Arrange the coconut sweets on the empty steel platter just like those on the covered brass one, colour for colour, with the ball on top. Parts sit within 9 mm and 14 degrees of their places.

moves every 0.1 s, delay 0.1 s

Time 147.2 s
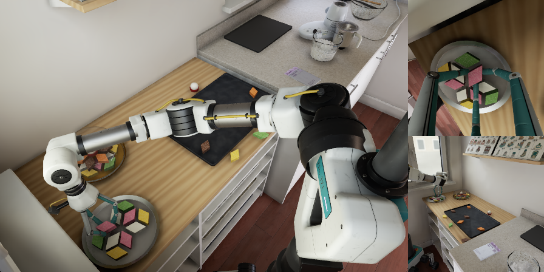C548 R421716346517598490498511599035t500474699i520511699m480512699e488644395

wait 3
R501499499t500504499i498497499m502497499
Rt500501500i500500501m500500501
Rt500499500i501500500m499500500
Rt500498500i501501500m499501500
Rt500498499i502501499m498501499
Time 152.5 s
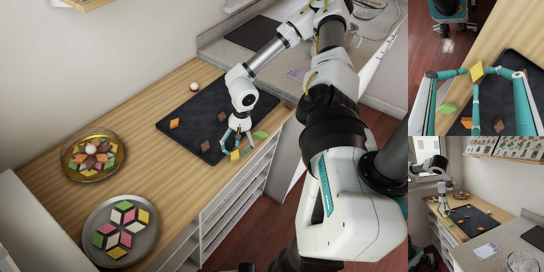C548 R534716423501600499424501564048t500470700i527515699m474515699e595587453

R499502498
R499504497
R499507497
R499508497
R500507497
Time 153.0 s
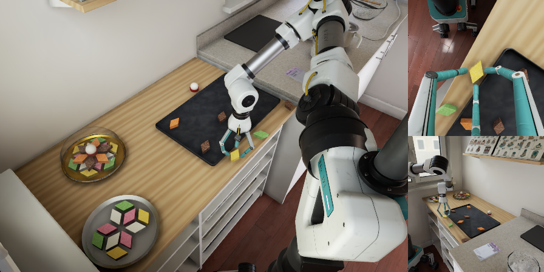C548 R533718423501600499424501565048t500470700i527515699m474515699e594589454

R500506497
R501505498
R501504498
hold
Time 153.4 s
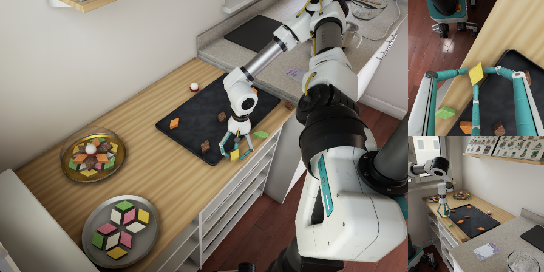C548 R533720422501600499424501564048t500470700i527515699m474515699e593590454

hold
hold
R501499498t500503500i498499500m502499500
Rt500505500i496498500m504498500
Rt500505500i496498500m504498500
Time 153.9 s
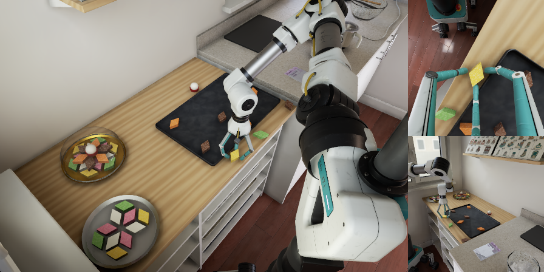C548 R533720422501600499424501565045t500472700i526515699m475514699e593590454

Rt500505500i496498500m504498500
Rt500501500i496497500m501500500
Rt500504499i496497499m504497499
Rt500508497i491494497m509494497
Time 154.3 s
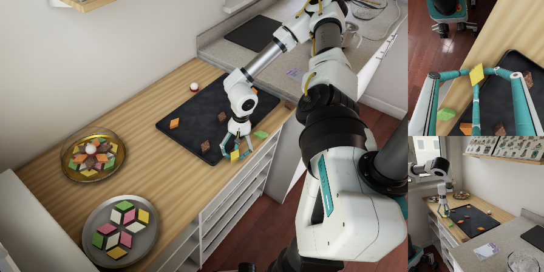C548 R533720422501600499424501565039t500475700i522513700m477514700e593590454

Rt500507498i494496498m507495498
Rt500505499i496496499m503497499
Ri497495499
Rt500506499i497494499
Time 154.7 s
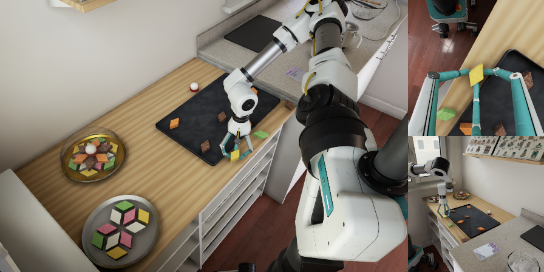C548 R533720422501600499424501565036t500475699i521514699m480513699e593590454

Rm502496499
R501496498
R501492498t500507498i496494498
R500483498e509493496
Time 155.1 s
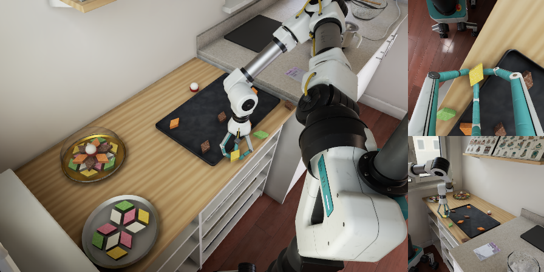C548 R533720422501600499424501565036t500475700i521513699m480512699e593590454

R497475496
R487468491500500499500i496493498
R476464484
R463465476499499498500m502496499
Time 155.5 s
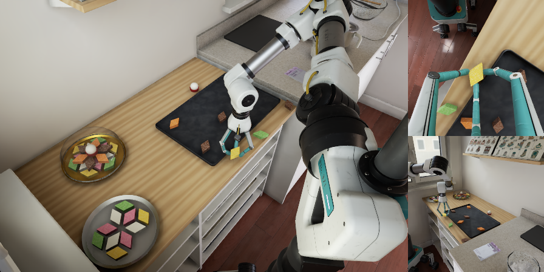C548 R532713421501600499424501565036t500475699i521513699m480512699e595589453

R453469470499499498500
R446478466498498497500
R440487465498498497500i496493498m503496499
R437494464498498497500t500508498i496492498
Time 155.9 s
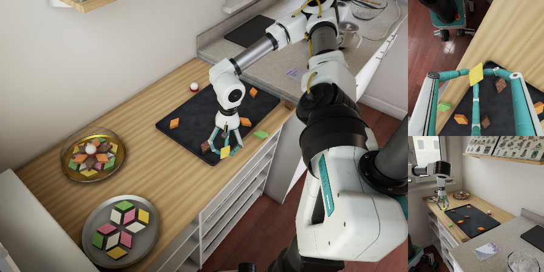C548 R518704413503600498423504563036t500475699i521513699m480512699e583602457

R435497463498498497500
R435498462498498497500
R436499461498497497500
R437499460499498497500
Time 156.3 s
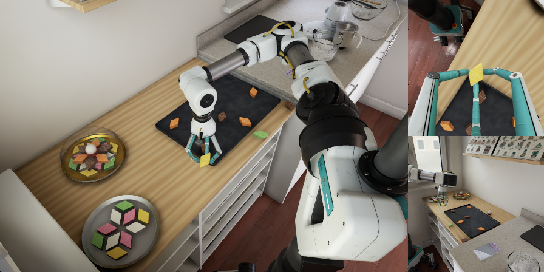C548 R498704402507600495422509561036t500475699i521512699m480512699e561624456

R437499460499498497500
R436499462499498497500m502495499
R434499463498497497500
R434498464498497497500
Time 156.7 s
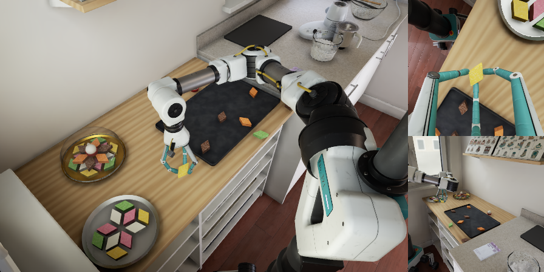C548 R478704390511599493421513560036t500475699i521512699m480511699e538638447

R434498465498497498500
R435498463498498498500
R436499462498498498500
R437499461499498498500
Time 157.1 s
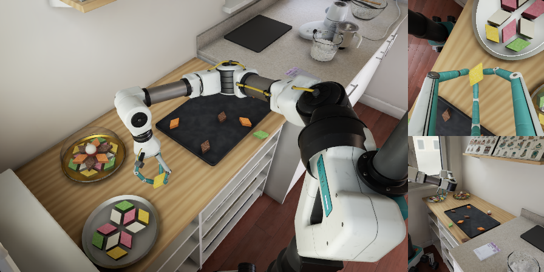C548 R457704380515598491420517557036t500475699i521512699m480511699e518643434

R437499461499498498500
R437498462499498498500
R437499463498498498500
R440504465499498498500
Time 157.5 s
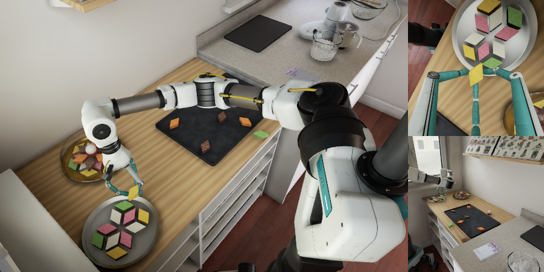C548 R438704368519598490419521555036t500475699i521512699m479511699e500642417

R444511467499498499500
R454518472
R465522478
R476524486
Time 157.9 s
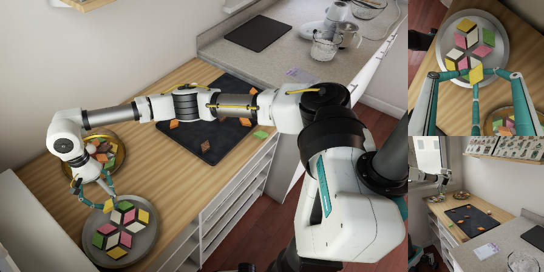C548 R421708359522597489419524553036t500475699i521512699m479511699e488639400

R486524491
R493521496
R498517498
R500512499
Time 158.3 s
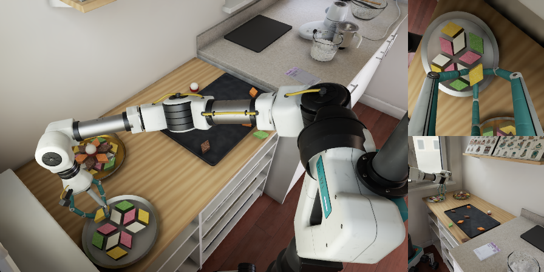C548 R416715356521597489418524553036t500475699i521512699m479511699e486640394

R500508499
R500504498
hold
hold
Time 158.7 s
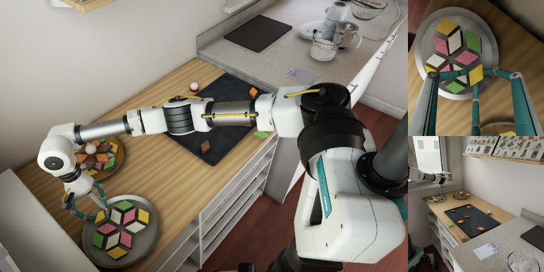C548 R415718356521597489418523553036t500475699i521512699m479511699e486641393

hold
R500499498
Rt500506499i497495499m501497500
R499498498t500502500i499498500m500499500
R500498498t500499500i501500500m499500500
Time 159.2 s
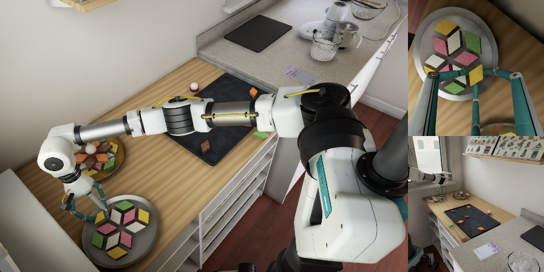C548 R415718356520597489418523553036t500475700i521512699m479511699e486640393

Rt500499500i501501500m499501500
Rt500498500i502501500m498501500
Rt500498500i502501500m498501500
Ri502501500m498501500
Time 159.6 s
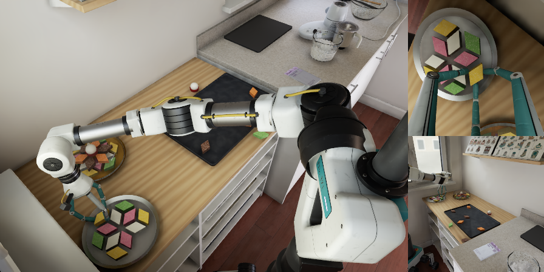C548 R415718355520597489418523553041t500472700i523514699m477512699e486640392

Rt500499500i502501500m498502500
Rm498502500
Rt500499500
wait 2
R501496499
R501492499t500498499i503501500m497502500
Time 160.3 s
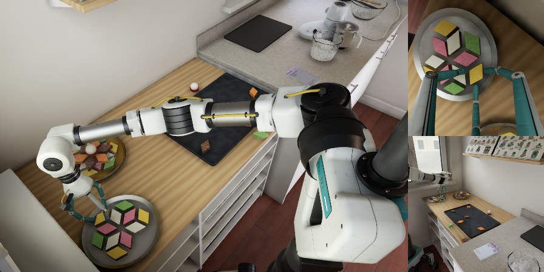C548 R415718355520597489418523553046t500470700i525515699m475515699e486640392

R501484500500501500500t500496499i505502500m496503500
R504477501500502500500t500496500i504502500
R511472506501507499500
R519470511503512499500
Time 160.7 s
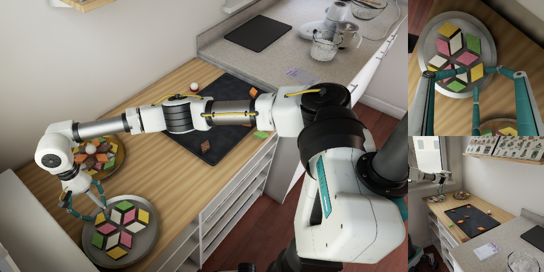C548 R415713356520597488420523555056t500466699i530517699m471517699e486639395

R527472517504518499500
R533475521505522499500
R536481522505525498500
R536487521505526498500
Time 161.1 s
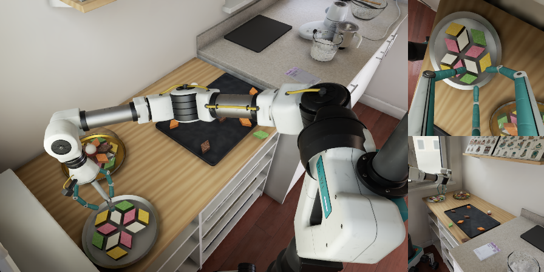C548 R424705362518598489433521571056t500465699i530517699m471517699e492639408

R534493519504526498500
R533497518504526498500
R533498518504527498500
R533499518504527498500
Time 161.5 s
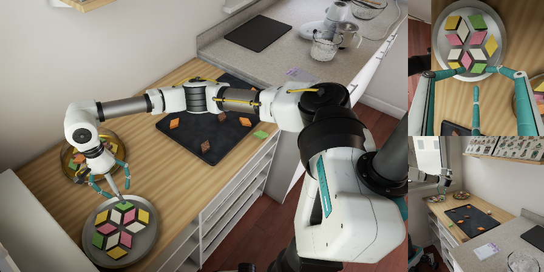C548 R434704368517598488456518588056t500465699i530517699m471517699e501642418

R532499518504527498500e528510527
R532499518504527498500
R531498519504527498500
R531498519504527498500
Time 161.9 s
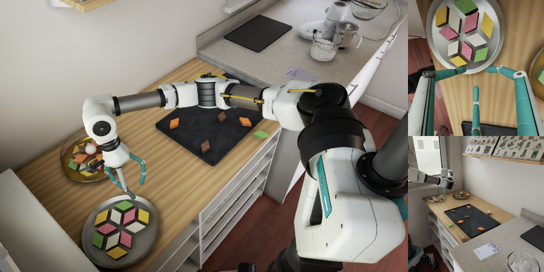C548 R443704374515598488483515597056t500465699i530517699m471517699e510644427

R532498519505526498500
R533500518505526498500
R533500518505526498500
R533500518504527498500
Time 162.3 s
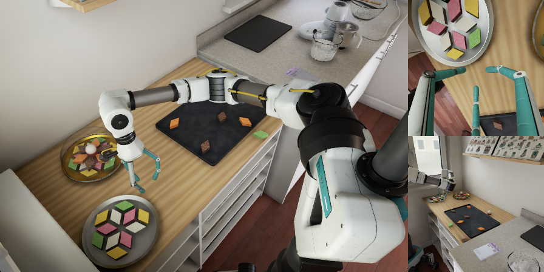C548 R453704380513599489511510599056t500465699i530517699m471517699e519645434

R532499519504527499500
R531499519504527499500
R531499519504527499500
R531499518504527498500
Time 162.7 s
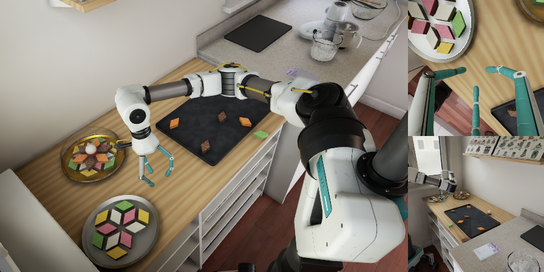C548 R462704387511599489539506592056t500465699i530517699m471517699e529644441

R532499518504527498500
R532499517504526498500
R532499517505526498500
R532499517505526498500
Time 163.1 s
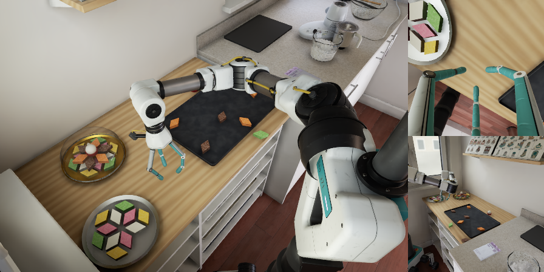C548 R471704392510599491564501577056t500465699i530517699m471517699e539641447

R532499518505527498500
R532499518504527499500
R532499518504527499500
R532499518504527499500
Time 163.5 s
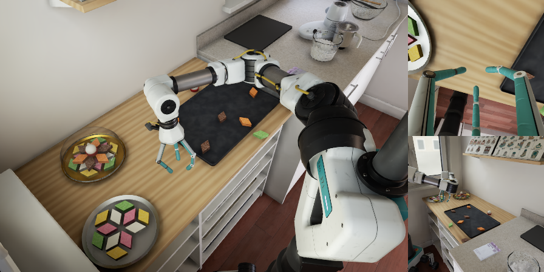C548 R481704399509599493583497556056t500465699i530517699m471517699e549637451

R531499518504527499500
R531498518503527499500
R532498518503527499500
R532498519502527499500
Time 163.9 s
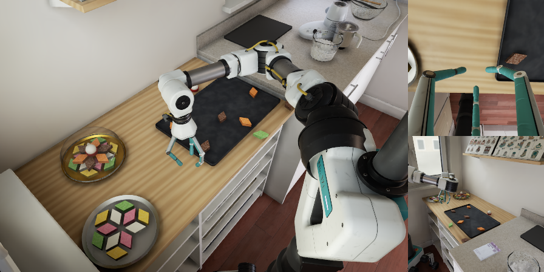C548 R490704405507600494595495530056t500465699i530517699m471517699e560629455

R533498519502527499500
R533498519502527500500
R532498518502527500500
R532498517502526500500
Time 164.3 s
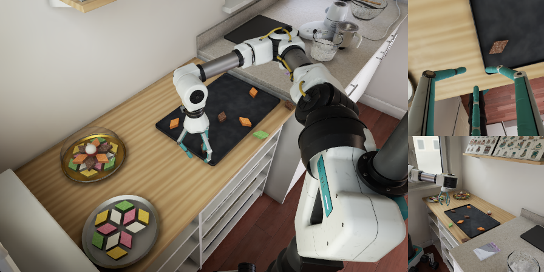C548 R500704411506600494600494501056t500465699i530517699m471517699e571618458

R531498518501527500500
R531497518501527500500
R531497518502527500500
R532498517502527500500
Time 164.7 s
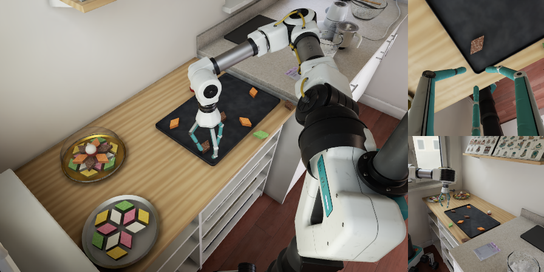C548 R510704417504600494596494473056t500465699i530517699m471517699e581603458

R532498517502527500500
R532498518501527500500
R532499519501527500500
R532499520502527500500
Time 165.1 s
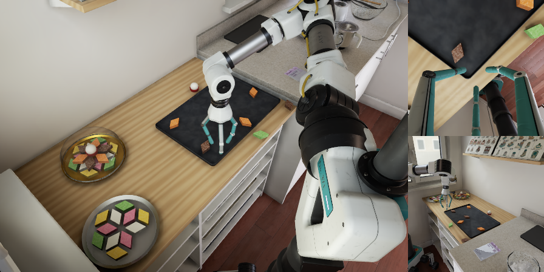C548 R519704423503600495584495447056t500465699i530517699m471517699e589589455

R533499519502527500500
R533499518502527500500
R532498518502527500500
R531498519502527500500
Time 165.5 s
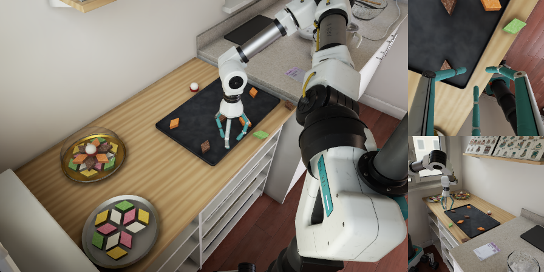C548 R529704429502600497566496425056t500465699i530517699m471517699e595578450

R531498519502527500500
R531499518502527500500
R532499518502527500500
R532499518502527500500e519482485
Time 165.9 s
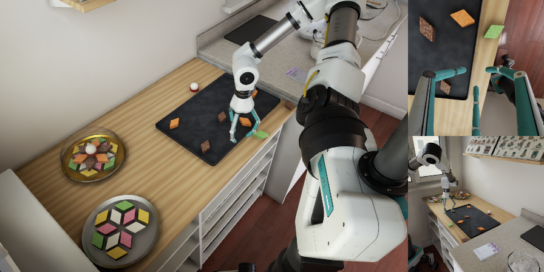C548 R539704435501600498541498409056t500465699i530517699m471517699e600569445

R531499518502527500500
R531499519502527500500
R532500519502527500500
R532501519502526501500
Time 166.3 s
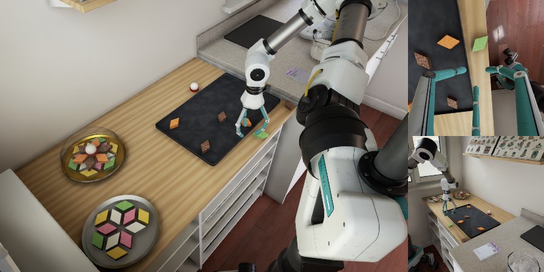C548 R548704441501600500514500401056t500465699i530517699m471517699e605564440

R534508520501521500500
R536515521501515500500
R533523519501509500500
R527527516
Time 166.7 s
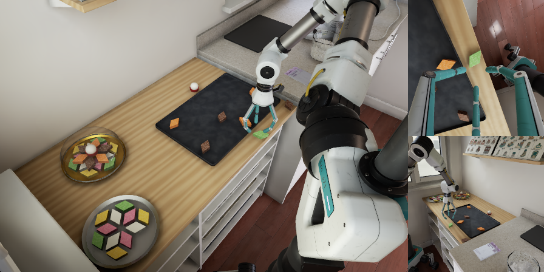C548 R559708448500600501494501400056t500465699i530517699m471517699e609562438

R518528509
R509527504
R504523500
R501518499
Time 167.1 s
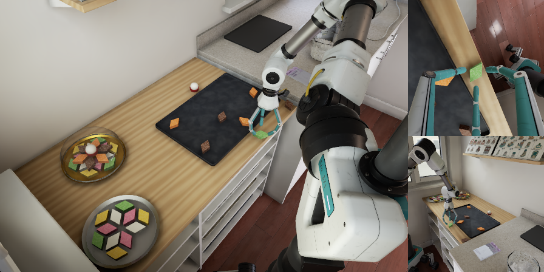C548 R563716450500600501493501400056t500465699i530517699m471517699e607567441

R500513498
R500509499e499513506
R499505499
R499502499500500500500
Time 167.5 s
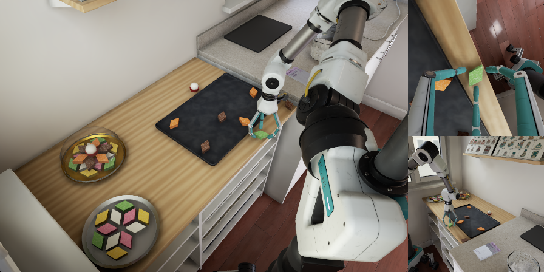C548 R563720450500600501493501400056t500465699i530517699m471517699e606570443

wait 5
R499499498
hold
hold
R499499498
hold
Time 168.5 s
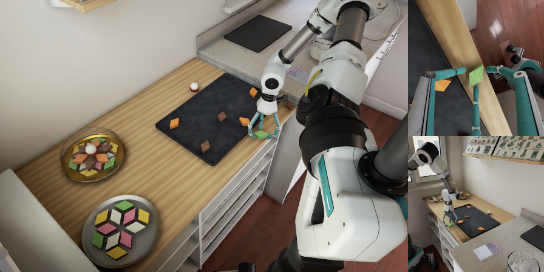C548 R563720450500600501493501400056t500465699i530517699m471517699e606570443

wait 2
Rt500505500i496498500m504497500
hold
Rt500505500i496498500
Rt500505500i496498500m504498500
Rt500505500i496498500m504498500
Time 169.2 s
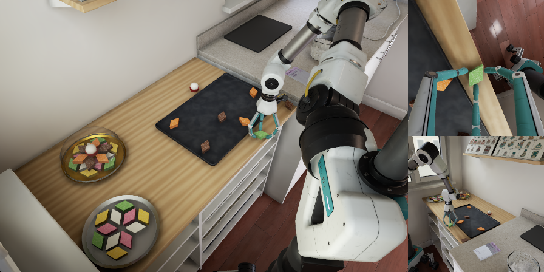C548 R563720450500600501493501400045t500472699i526515699m475515699e606570443

Rt500505500i496498500m504498500
Rt500505500i496498500m504498500
Rt500501500i499499500m501499500
Rt500505498i493496498m506496498
Rt500507497i491494497m508494497
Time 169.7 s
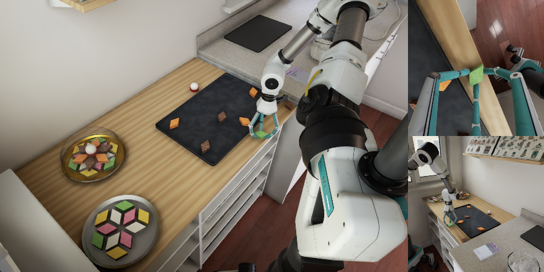C548 R563720450500600501493501400038t500476700i522513700m478513699e606570443

Rt500508498m509494498
Rm508495498
Ri492494498
hold
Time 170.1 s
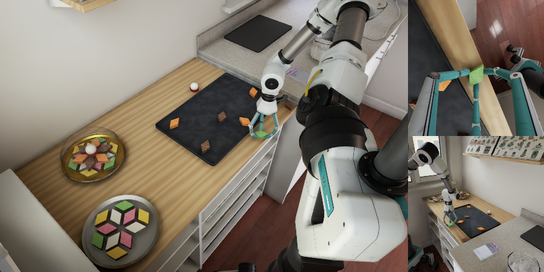C548 R563720450500600501493501400036t500476699i522513699m479513699e606570443

hold
R500496498
R500492498
R499484497
R496475496
R489468490501498500500
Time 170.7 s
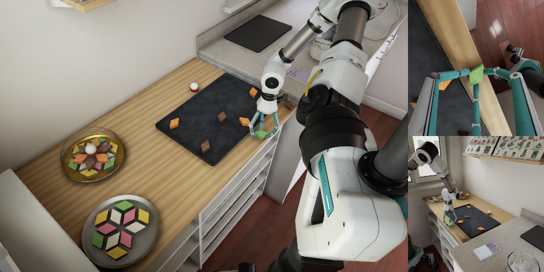C548 R563718450500600501493501400036t500476699i522513699m479513699e607568442

R480464483501496500500
R468466474501493501500
R459471467501490501500i492493498m507494498
R451481462502488501500e484507511
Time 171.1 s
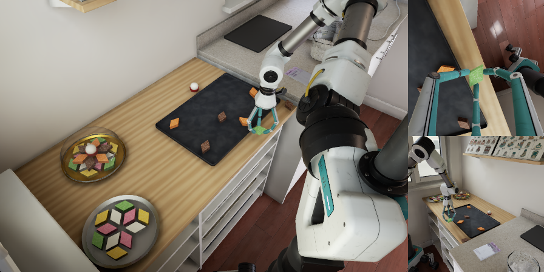C548 R557708445500600502497502400036t500476699i522513699m479513699e606562439

R447489460502486501500
R444495459503485501500
R442497458503484502500
R441498458503484502500
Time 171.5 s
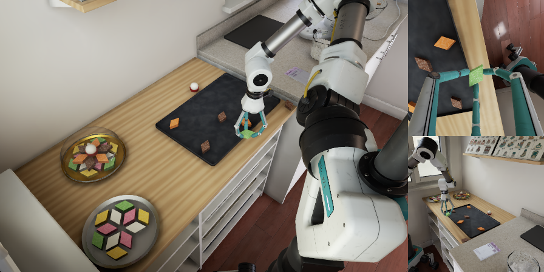C548 R540704434498600504512505401036t500476699i521513699m479512699e599568445

R441498457503484502500
R441498457503484502500
R442499455503484502500i493492497
R443499455503484502500
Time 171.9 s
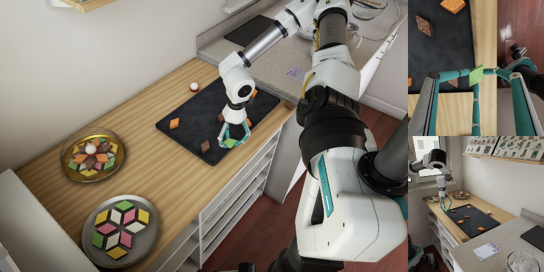C548 R522704421496600507529508405036t500476699i521513699m479512699e588587455

R445499453503485502500
R448499451503485503500
R453499447503485503500
R456499444503484503500e441586487
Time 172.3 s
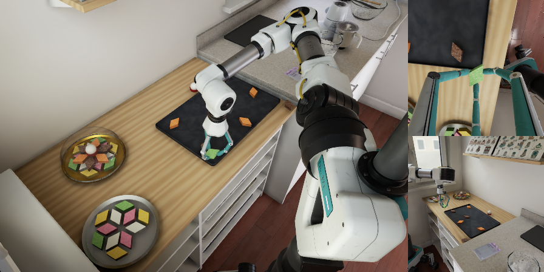C548 R505704408493599508544511411036t500476699i522512699m480512699e573617458

R459499442504484502500
R460498442504484502500
R460497441504484502500
R459497441503484502500
